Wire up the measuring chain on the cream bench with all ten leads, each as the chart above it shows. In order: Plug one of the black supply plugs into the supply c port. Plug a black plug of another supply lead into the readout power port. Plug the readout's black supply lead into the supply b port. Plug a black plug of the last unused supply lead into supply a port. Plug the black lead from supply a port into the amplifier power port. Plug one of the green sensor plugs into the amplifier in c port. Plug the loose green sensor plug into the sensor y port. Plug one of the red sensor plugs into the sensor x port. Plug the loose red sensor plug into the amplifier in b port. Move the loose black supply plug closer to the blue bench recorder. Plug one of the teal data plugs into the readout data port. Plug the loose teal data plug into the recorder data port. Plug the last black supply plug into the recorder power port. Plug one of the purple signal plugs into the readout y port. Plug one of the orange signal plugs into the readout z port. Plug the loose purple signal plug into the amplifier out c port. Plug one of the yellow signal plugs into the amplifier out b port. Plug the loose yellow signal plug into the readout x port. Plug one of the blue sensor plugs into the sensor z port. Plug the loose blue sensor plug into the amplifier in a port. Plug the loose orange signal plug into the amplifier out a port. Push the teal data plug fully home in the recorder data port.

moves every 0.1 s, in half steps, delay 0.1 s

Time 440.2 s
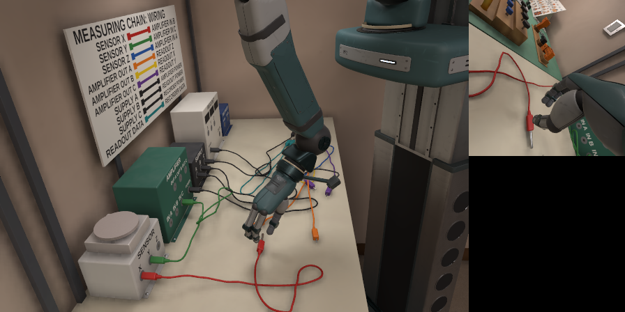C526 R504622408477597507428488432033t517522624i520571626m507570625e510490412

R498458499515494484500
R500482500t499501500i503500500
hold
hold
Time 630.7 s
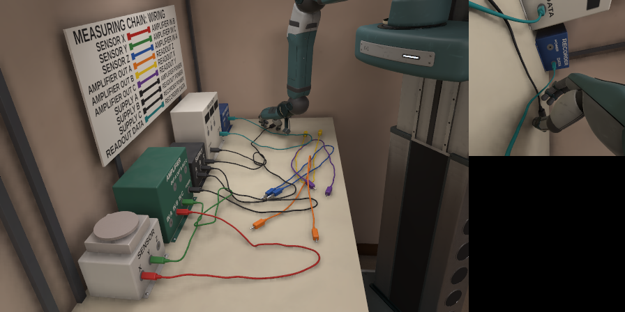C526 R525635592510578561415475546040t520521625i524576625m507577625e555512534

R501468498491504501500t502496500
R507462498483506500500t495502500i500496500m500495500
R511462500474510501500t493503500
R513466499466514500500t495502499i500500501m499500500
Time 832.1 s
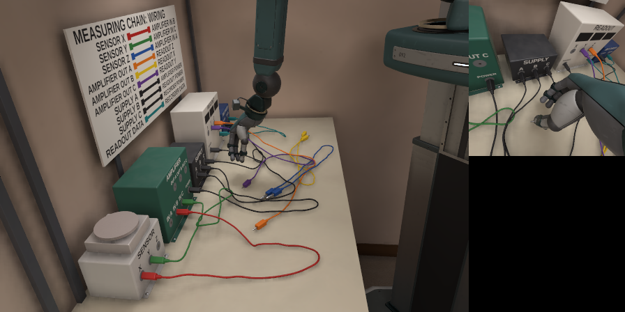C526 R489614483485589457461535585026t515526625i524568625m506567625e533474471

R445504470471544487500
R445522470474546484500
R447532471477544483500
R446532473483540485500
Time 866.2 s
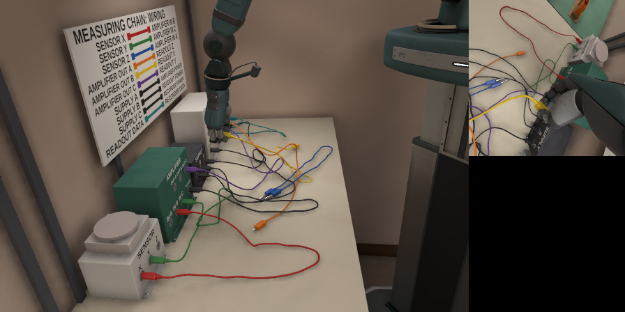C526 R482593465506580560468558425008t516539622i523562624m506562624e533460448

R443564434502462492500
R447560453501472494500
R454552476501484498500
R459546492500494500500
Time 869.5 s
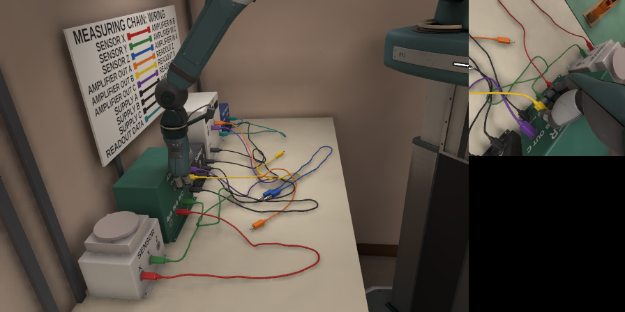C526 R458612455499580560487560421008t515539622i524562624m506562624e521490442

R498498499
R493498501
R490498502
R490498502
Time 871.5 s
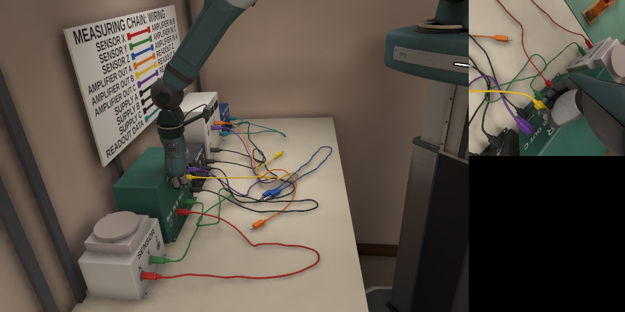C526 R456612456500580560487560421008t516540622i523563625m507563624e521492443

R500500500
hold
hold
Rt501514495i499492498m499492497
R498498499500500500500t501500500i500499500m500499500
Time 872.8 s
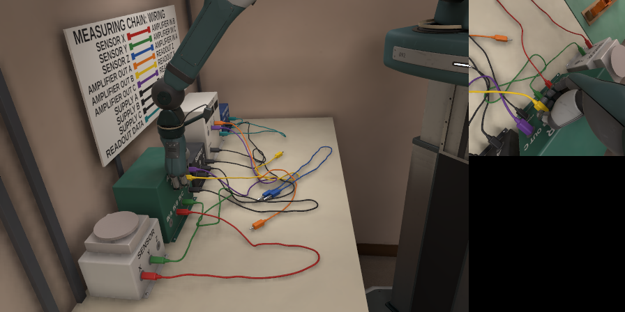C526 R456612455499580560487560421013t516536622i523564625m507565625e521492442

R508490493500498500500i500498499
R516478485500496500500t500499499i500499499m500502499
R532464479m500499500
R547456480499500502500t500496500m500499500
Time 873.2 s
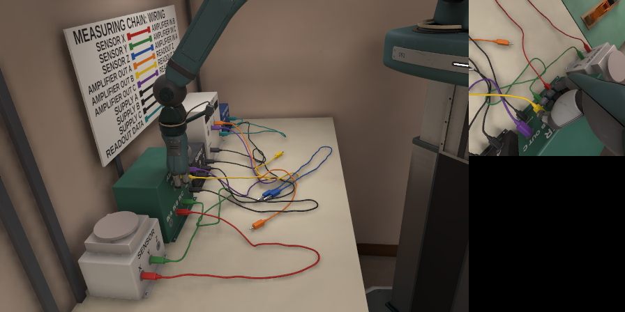C526 R459608453498580560488560421013t516536622i523563624m507566624e522488441

R559460496500508504500t499494502i500502501m500500501
R566470515499520506500t499493502i500503501
R563486540498534508500t500495502
R558502560497546512500t500497501
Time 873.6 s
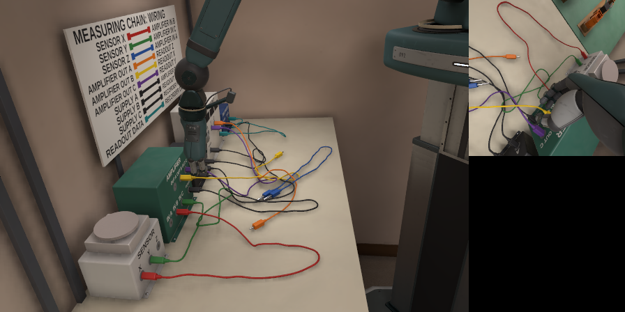C526 R474601456502580560473558423022t515529624i523565625m507566625e527469443

R555512572496552514500i501501500
R552514577495554515500t500499500m500501500
R552512577495554515500
R552508577495554515500
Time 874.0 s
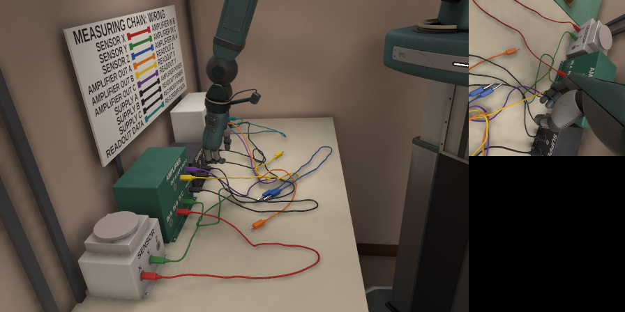C526 R486604471516583553439550439024t515527624i524566625m507567625e531466454

R552504577494554517500
R552502577496554518500
R552500577496552518500
R553498575494552517500
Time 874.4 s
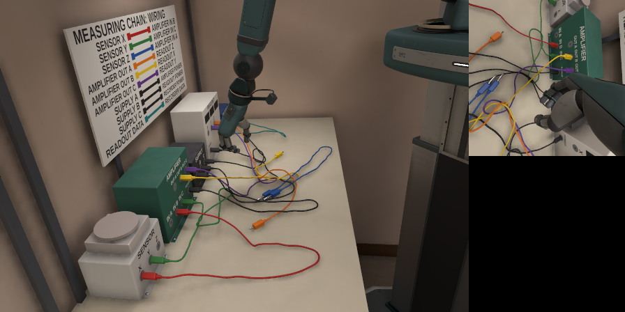C526 R497604487524588541413538469024t515527624i524566625m507567625e536463466

R553500575494554517500
R554502578496554518500
R554512578495552520500
R555522576497552521500
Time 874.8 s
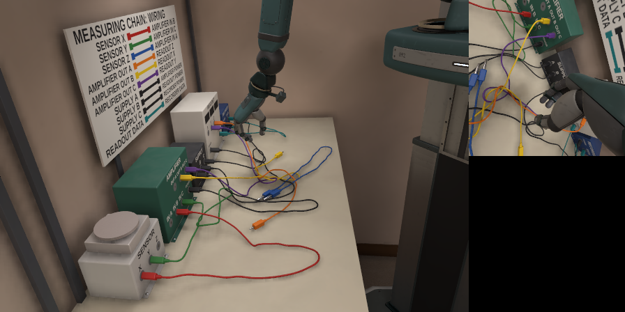C526 R509605503525593527403525506024t515527624i524566625m507567625e543464478

R555534576497552521500
R557544577497552521500
R557552577499550522500
R555556572499548522500
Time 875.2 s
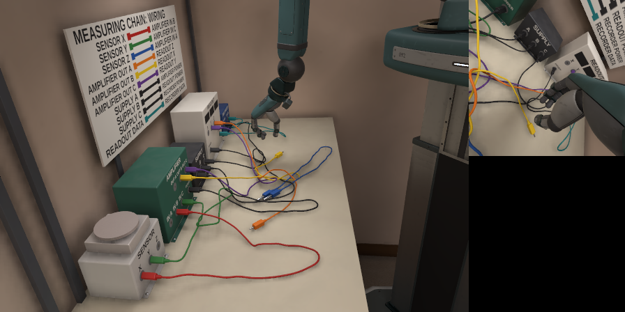C526 R520615518518597515410510543025t515527624i524566625m507567625e548473492

R548558562498542519500
R539556549500532515500
R525550531501520512500
R514540517502510505500
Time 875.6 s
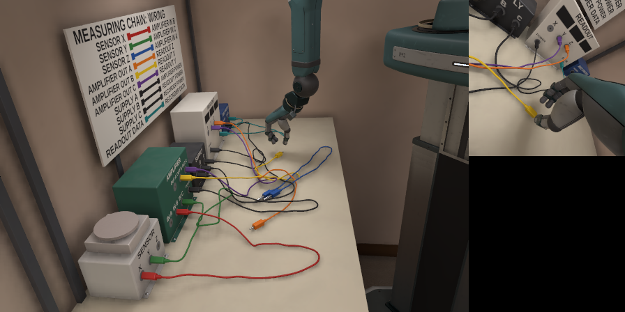C526 R528627529510599510424501564025t515527624i524566625m507567625e553486501

R507522508501504503500
R504508502
hold
hold
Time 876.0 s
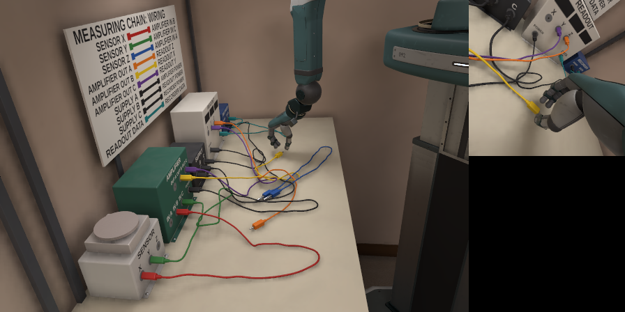C526 R529630530509599511425500566025t515527624i524566625m507567625e553489502

R489508504500498500500t500498500i500502500m500501500
R480516504501496498500
R480524504
R485528504500498500500
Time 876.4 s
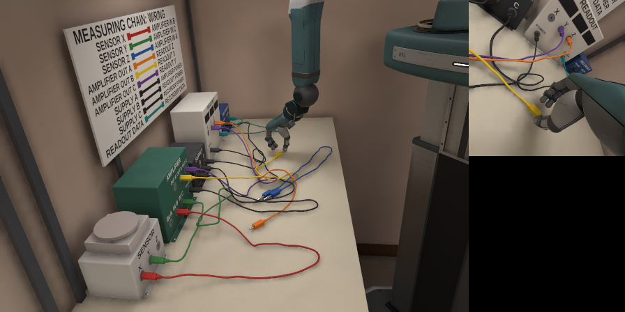C526 R526633531509599511423500564028t515525624i524568625m507568625e552493502

R493528501500498500500
R498522499
R501512498t501508499i499497500m500496499
Rt500504500i500496500m500496500
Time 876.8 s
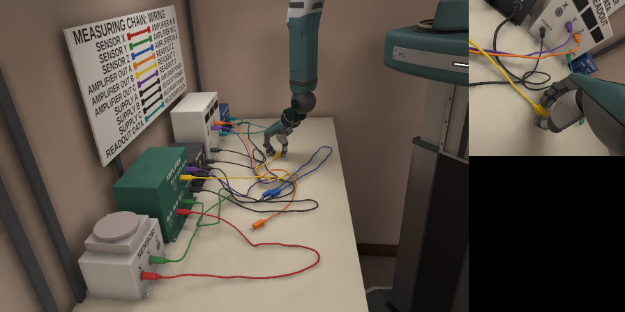C526 R525637531509599511423500564025t515527624i524568625m507567625e551497502

Rt500503500
R503504497t500504500i500498500m500498500
Rt501516495i499492498m499493497
Rt503528489i498485495m499487494
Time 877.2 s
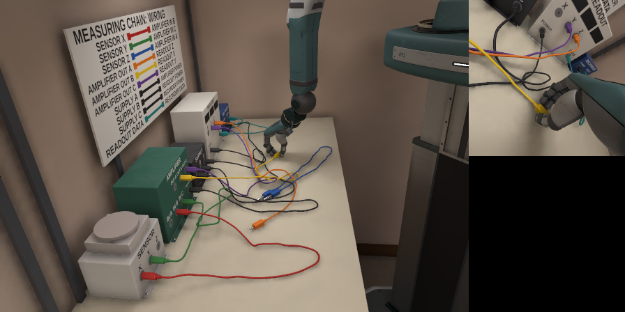C526 R525637530509599511423500564013t516535623i524564625m506562624e551497502

Rt503528487i498484495m499486494
R503502499t504527486i497484494m499485493
Rt503528486m499485493
Ri497483494m500484493
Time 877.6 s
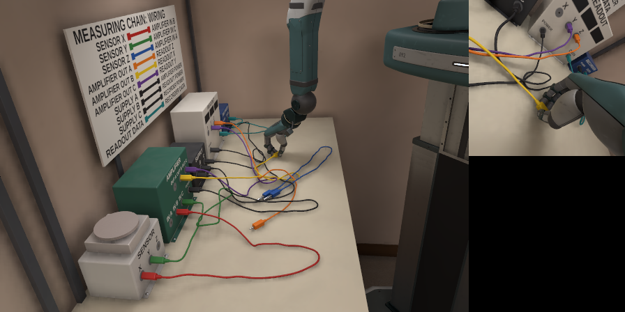C526 R525637530509599511423500564008t516539622i523562624m505560624e551497502

hold
hold
hold
R502484501
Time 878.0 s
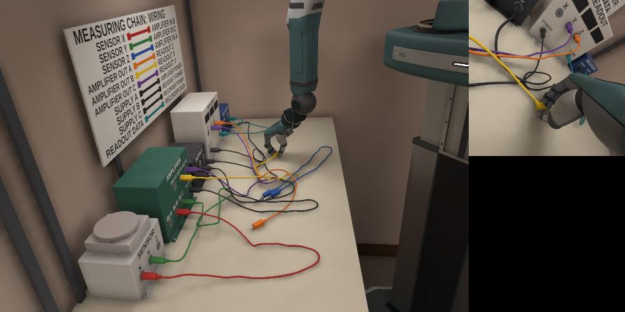C526 R525637530509599511423500564008t516538622i522561625m508560624e551497502

R500464500499496497500
R494450499502488492500
R486448498504480486500
R477454498505468480500
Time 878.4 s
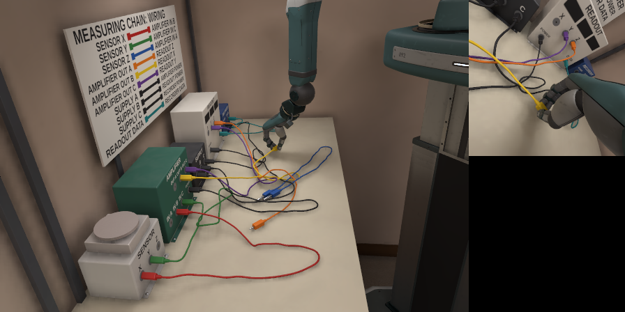C526 R524628530513598514418503557008t516538622i522561625m508560624e551488500

R468462498507458475500
R464468497508452473500
R462472496506450472500
R462472496506450472500
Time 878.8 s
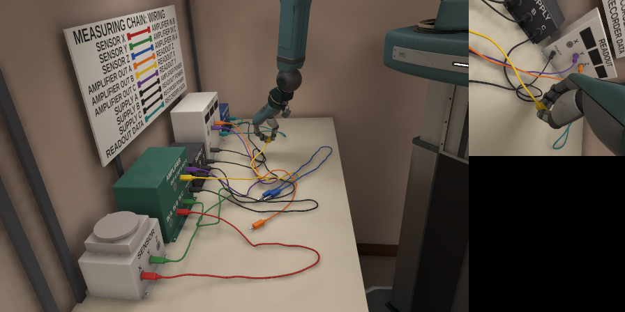C526 R517621530526593526406519527008t516538622i522561625m508560624e548480495

R463472494508448473500
R465472495507448475500
R465472495507448475500
R465474495505448476500
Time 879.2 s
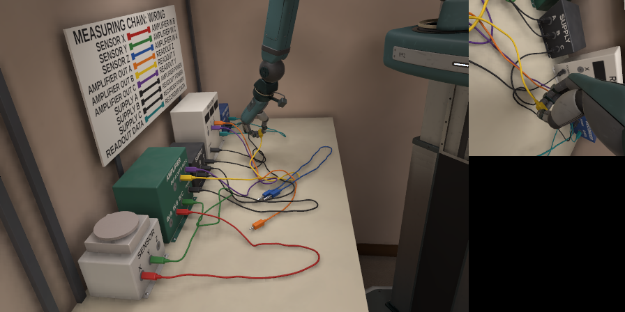C526 R509614530530585543408537490008t516538622i522561625m508560624e545476490

R465476495505446476500
R465480495504446478500
R465482495506446478500i499484494m497484492
R467484496503446479500
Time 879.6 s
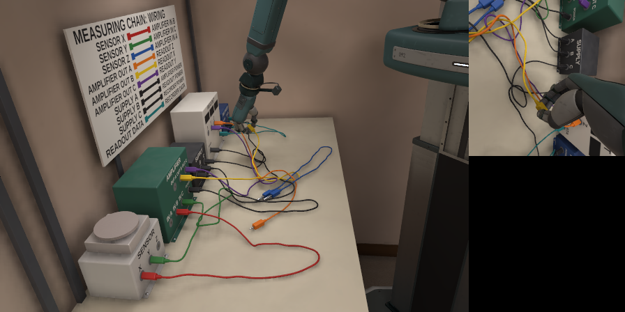C526 R501609529523578558427553457008t516538622i523561625m507560624e542475486

R468484498503446479500
R468484498502444481500
R468484498502444481500
R468486498499446482500
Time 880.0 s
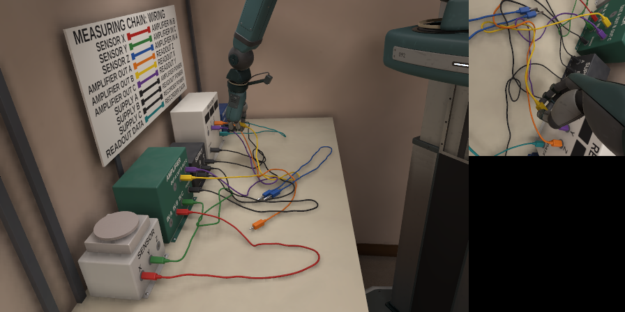C526 R494605529508575566460563434008t516538622i524561625m505560624e540477484

R468488498499450484500
R466498502500458487500
R465512504500468491500
R463526505500480496500
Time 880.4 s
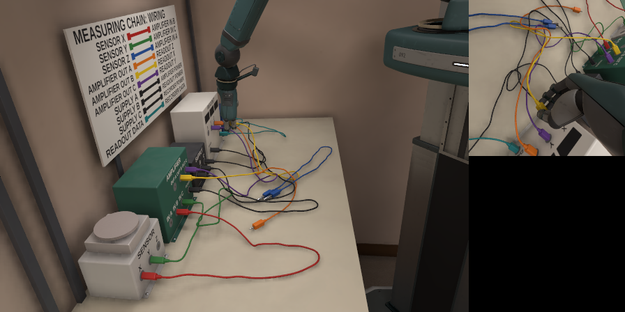C526 R486605529494575566489565425008t516538622i524561625m505560624e537482483

R464532506499490497500
R471532504500494500500
R479526503
R488514501
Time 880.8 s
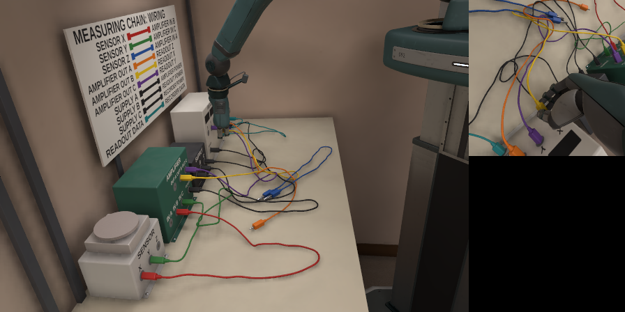C526 R479612530492575565494565424008t516538622i524561625m505560624e535492483

hold
hold
hold
R494500499t502528486
R488500501
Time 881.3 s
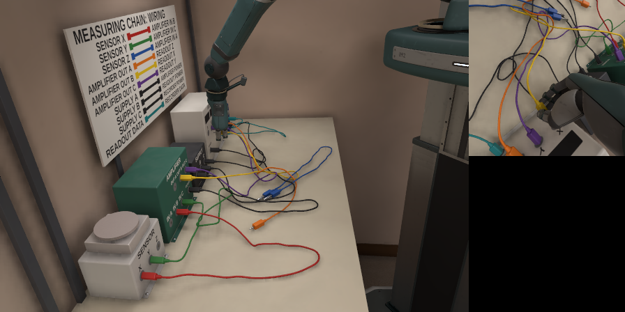C526 R478612530491575566494565424008t516538622i524561625m505560624e534493483

R487500500501500503500
R487498500
R488498501
R490500502
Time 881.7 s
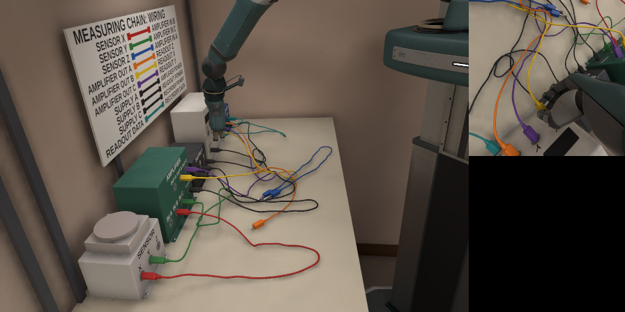C526 R475612531491575566493566425008t515538622i524561625m505560624e534495482

R490500502
R493500501
R493500501
R495498502
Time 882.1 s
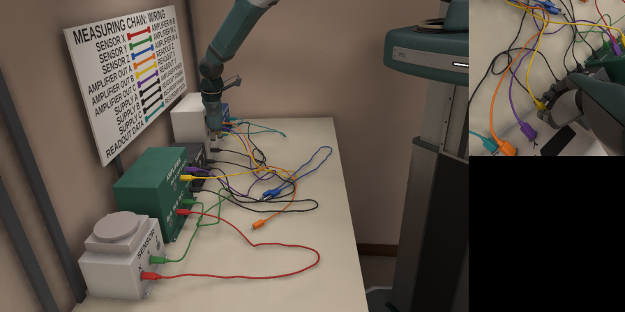C526 R474612531491575566493566425008t515538622i524561625m505560624e534497482

R495498502
R495498502
hold
R496498500
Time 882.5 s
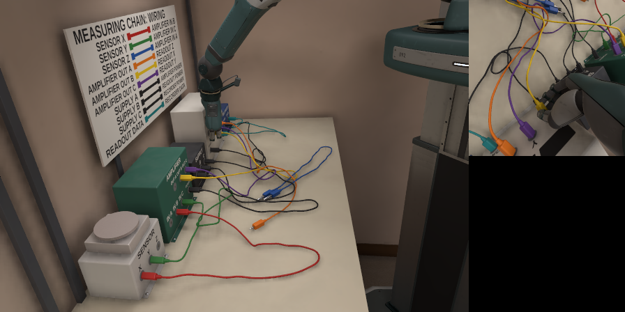C526 R473612531491575566494565425008t516538622i524561625m505560624e533497482

hold
hold
R491496505
R488496508t501528486
